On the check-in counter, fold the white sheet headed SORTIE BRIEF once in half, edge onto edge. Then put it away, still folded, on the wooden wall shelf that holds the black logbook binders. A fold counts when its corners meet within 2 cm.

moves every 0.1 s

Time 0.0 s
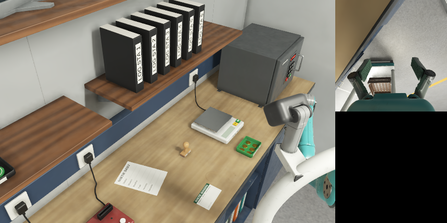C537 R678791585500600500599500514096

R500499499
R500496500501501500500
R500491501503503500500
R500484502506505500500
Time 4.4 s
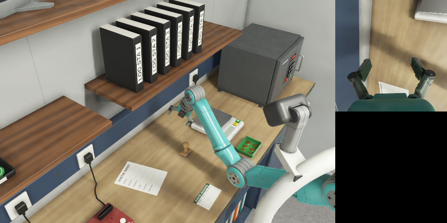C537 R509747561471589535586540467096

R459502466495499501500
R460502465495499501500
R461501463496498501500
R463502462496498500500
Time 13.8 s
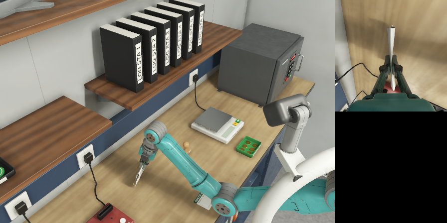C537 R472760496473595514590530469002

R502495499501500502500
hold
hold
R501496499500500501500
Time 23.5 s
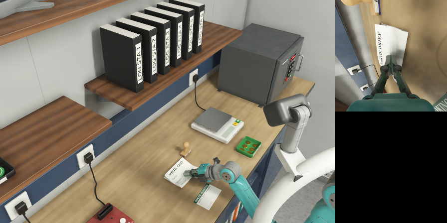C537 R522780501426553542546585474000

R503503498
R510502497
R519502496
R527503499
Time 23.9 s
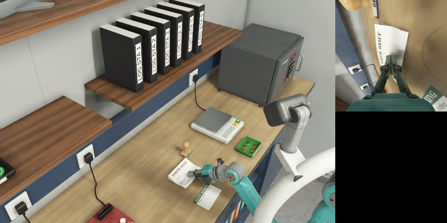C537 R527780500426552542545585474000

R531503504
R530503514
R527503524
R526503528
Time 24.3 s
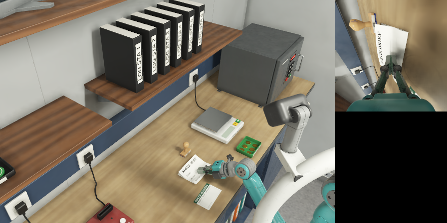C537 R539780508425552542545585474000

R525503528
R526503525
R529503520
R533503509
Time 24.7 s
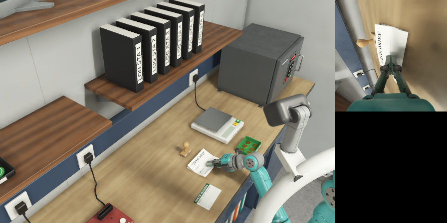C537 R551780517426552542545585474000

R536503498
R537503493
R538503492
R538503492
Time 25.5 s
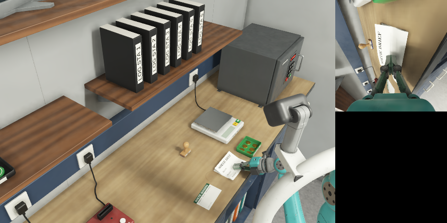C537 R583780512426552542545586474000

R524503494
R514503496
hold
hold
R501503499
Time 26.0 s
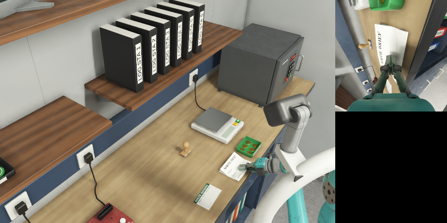C537 R588780511426552542545585474000

R503503498
R508503494
R514503489
R517503486
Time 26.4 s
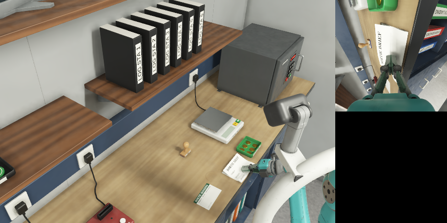C537 R592780508426552542545585474000

R517502486
R512494489499500500500
R509486492501501502514
R513485489504503506500
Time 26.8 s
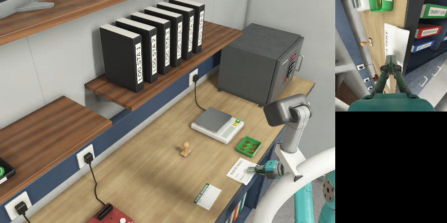C537 R597776504425549544542587475000

R518489484507505510526
R520492481508506512500
R519496482508506513539
R514506487509506513500
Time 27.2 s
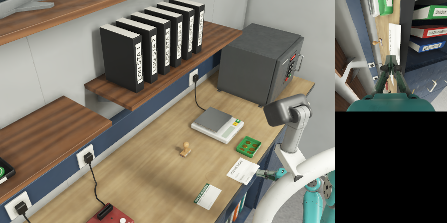C537 R605774498422532554526595481000

R507516493509506512540
R500521498507505509534
R495521502505504506500
R491513506503502503500
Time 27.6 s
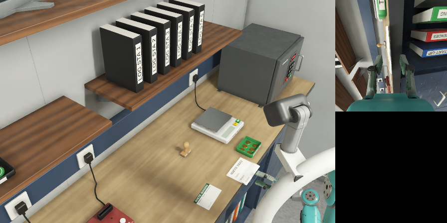C537 R605783497423515562511599490045

R489504509
R488499509
R489499507
R494499504
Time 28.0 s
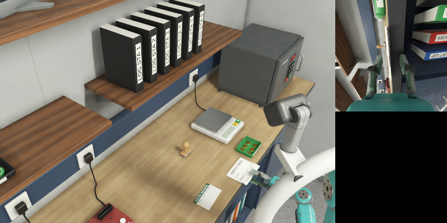C537 R600784501423514562511599491045

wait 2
R501499499500500500460
R500499499500500500460
R500499499500500500460
hold
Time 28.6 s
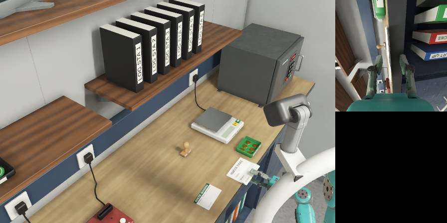C537 R600784501423514562511599491045

hold
R500499499500500500462
hold
hold
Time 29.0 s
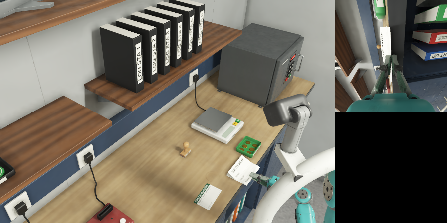C537 R600784501423514562511599491002

hold
hold
R500497499
R500489500
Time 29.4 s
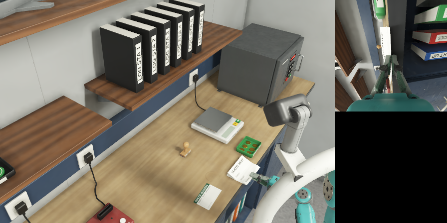C537 R600783501423514562511599491002

R500480500
R496474503
R491471507
R488470510
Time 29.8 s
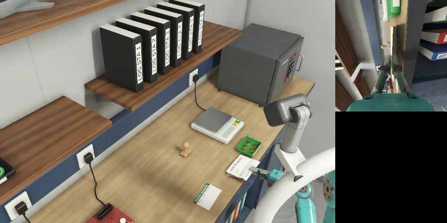C537 R598773503423515562511599491002

R487471510
R489474508
R491479506
R495487503
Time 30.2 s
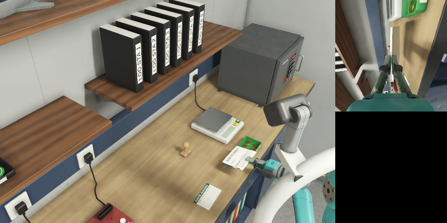C537 R593762507423515562511599491002

hold
hold
hold
hold
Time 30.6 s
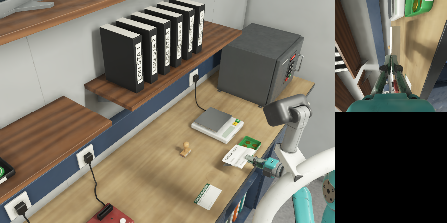C537 R592761508423514562511599491002

hold
R500493504
R499485509
R499475517
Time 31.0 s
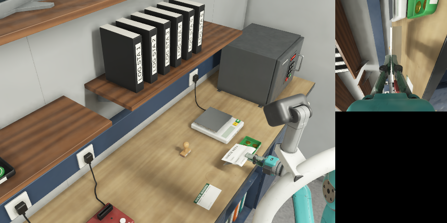C537 R592758510423514562511599491002

R498466524
R498460529500499500500
R498458530
R498457531
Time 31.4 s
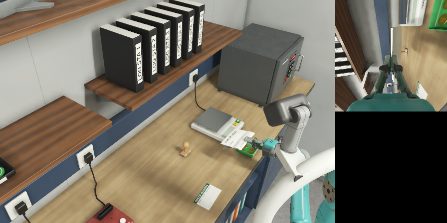C537 R591742523423515562511599491002

R497456531
R497457531
R498457530
R498457530501499501500
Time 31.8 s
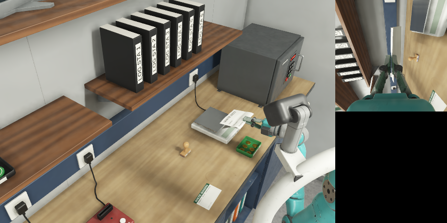C537 R590726535422515561511599490002

R498457530
R498456531500500500500
R497456531
R497457530
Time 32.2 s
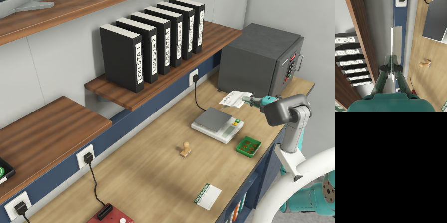C537 R588704551422514560511599491002

R498457530
R498457530501500500500
R497457530
R497457530
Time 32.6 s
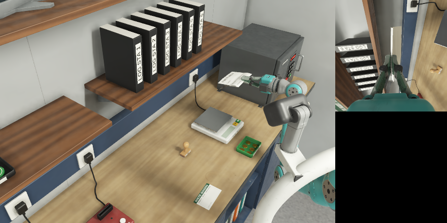C537 R587688564421514560511599491002

R498457530500500501500
R498457531
R498457531501500500500
R497458531501500500500
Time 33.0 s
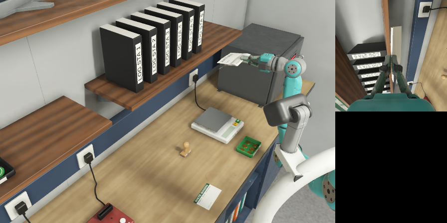C537 R586667580421514559511599491002

R496460531
R492465534
R487471537
R482478539
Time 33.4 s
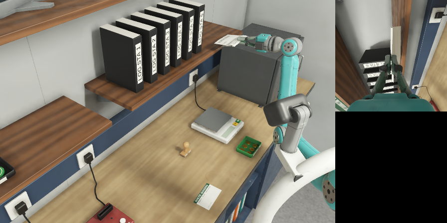C537 R582653593420514559511599491002

R478483541
R477486540
R479488537
R485492527
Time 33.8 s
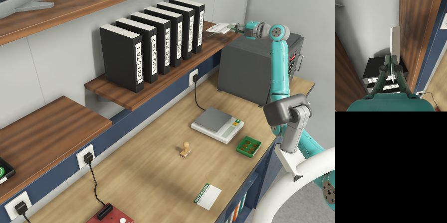C537 R572644613420514559511599491002

R491495516
R496498507
hold
R500500499500500500500
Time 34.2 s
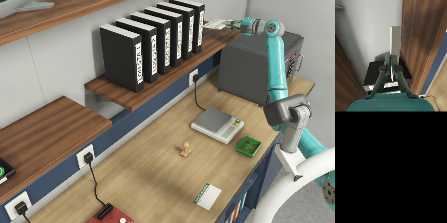C537 R569643618421514560511599491002

hold
hold
hold
R502512498498500497500
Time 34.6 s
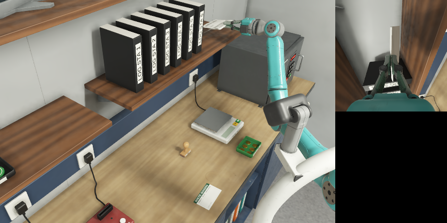C537 R569644618421515559512599491002

R503525497496500494500
R503532497495500493500
R503533496495500493500
R504529495496499496500
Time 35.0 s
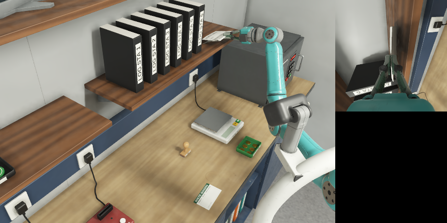C537 R570657617423525558520597485002

R505524495498499498500
R505519496
R504516496500500500540
R502508497500500500540
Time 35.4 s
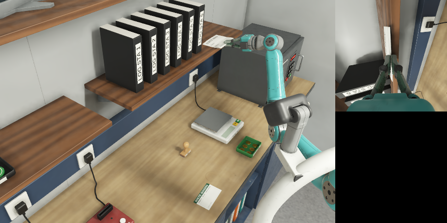C537 R572667616423528557522596483002

R501502498500500500540
R500498498500500500540
R501498499500500500540
R500498499500500500540
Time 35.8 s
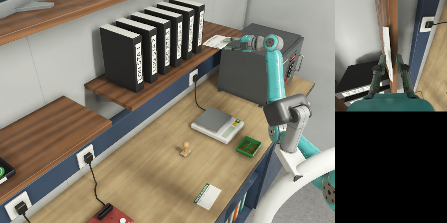C537 R572668616423528557522596483036

R500498499500500500533
hold
hold
hold
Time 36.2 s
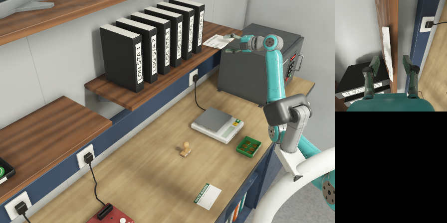C537 R572667616423528557522596483060

R501500498
R499505499
R497511501
R496515502
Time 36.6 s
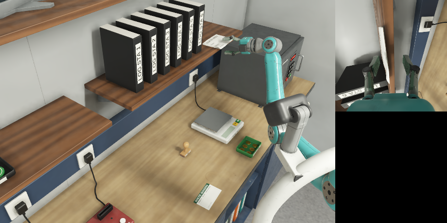C537 R571671616423528557522596483060

R497514502
R498508500
hold
hold
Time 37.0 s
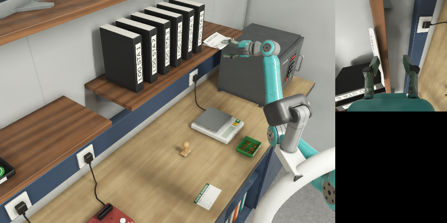C537 R570675617423528557522596483060

hold
R500500499
R500502499
R501504499
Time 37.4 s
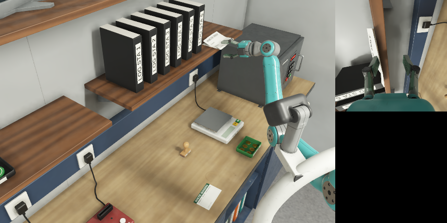C537 R570675617423527557522596483061

R501505499
R500498499
hold
hold
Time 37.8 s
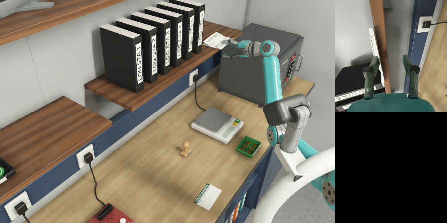C537 R570675617423527557522596483060

hold
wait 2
R501500499
R500500500
R494500504
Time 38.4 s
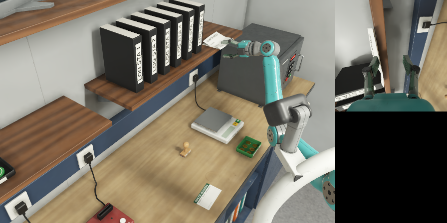C537 R570675617423527557522596483060

R487500508
R482500511
R480500513
R482500513
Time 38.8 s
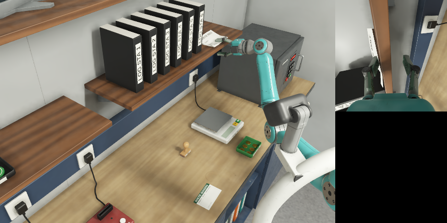C537 R562675623423527557522596483061

R485500511
R491500506
hold
hold
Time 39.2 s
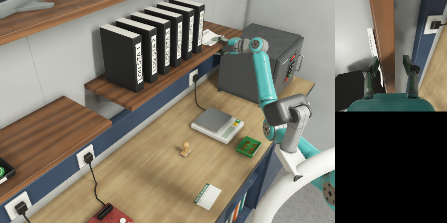C537 R559675625423527557522596483061

R502493497500500499513
R506487494500500499525
R521487483
R535492473500500500532
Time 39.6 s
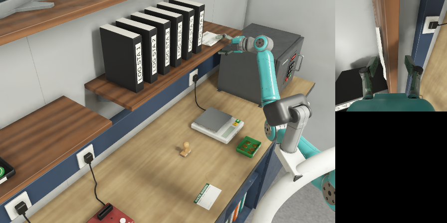C537 R566671620423528558522596483077

R538488471
R536478473500500500509
R532469474
R530463476
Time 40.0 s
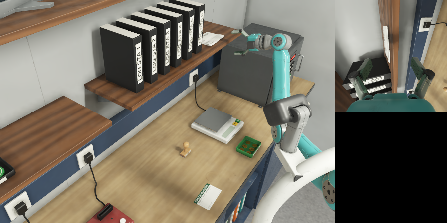C537 R581661609423527558522596483094

R528462478
R524466480
R515479488
hold
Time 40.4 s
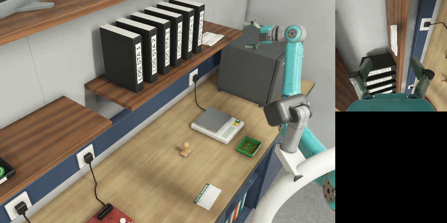C537 R589650603423528558522596483094

hold
R500499498
hold
hold
hold
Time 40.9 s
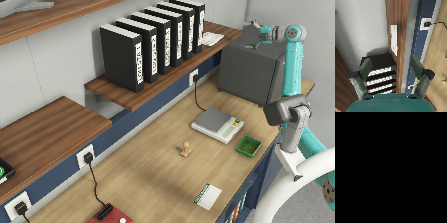C537 R589650603423528558522596483094

hold
hold
hold
hold
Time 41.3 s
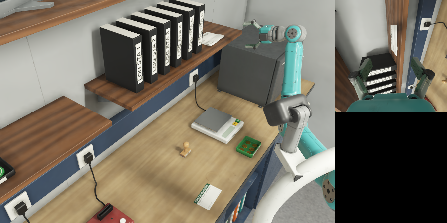C537 R589650603423528558522596483094

hold
hold
hold
hold
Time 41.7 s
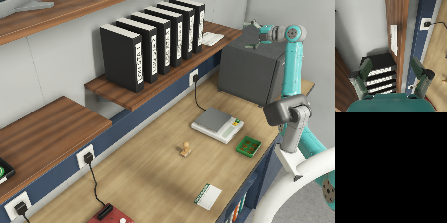C537 R589650603423528558522596483094

done
